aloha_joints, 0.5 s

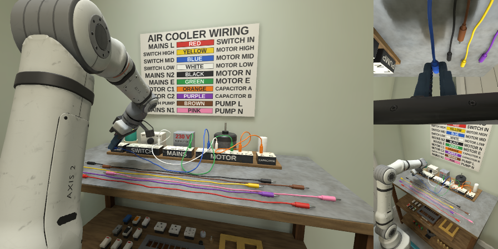R joints -9 12 98 43 66 81, 549 215 74, 6 64 -77, -100 1 -7, 10. Torso joints 200. Camera -55 -208 248, 97 22 -14, 22 -97 0
[-0.152, 0.208, 1.706, 0.747, 1.151, 1.418, 0.09, 0.200]

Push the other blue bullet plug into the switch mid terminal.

[-0.127, 0.116, 1.627, 0.763, 1.015, 1.256, 0.00, 0.200]
